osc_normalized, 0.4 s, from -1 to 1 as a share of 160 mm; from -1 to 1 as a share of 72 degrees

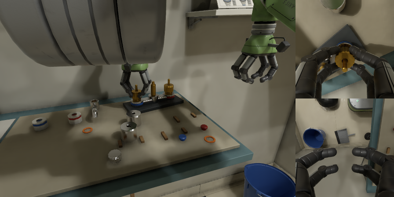R 425 -278 138, 0 0 -100, 0 100 0, 26, tips 19 -21 131, 18 21 131, -18 21 130, -18 -21 130. L 594 82 79, 0 0 -100, 48 88 0, 17, tips 20 16 145, 18 -17 146, -18 -16 145, -18 16 146. Base. Camera -35 187 336, 89 -21 -41, -24 -97 -3

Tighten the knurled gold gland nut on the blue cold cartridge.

[0.000, 0.000, 0.000, 0.000, 0.000, 0.000, 0.58, 0.000, 0.000, 0.000, 0.000, 0.000, 0.000, 0.000, 0.000, 0.000, 0.000, 0.000, 0.000, 0.001, -0.003, -0.001, -0.003, 0.002, -0.555, 0.97, 0.000, 0.000, 0.000, 0.000, 0.000, 0.000, 0.000, 0.000, 0.000, 0.000, 0.000, 0.000, 0.000, 0.000, 0.000]
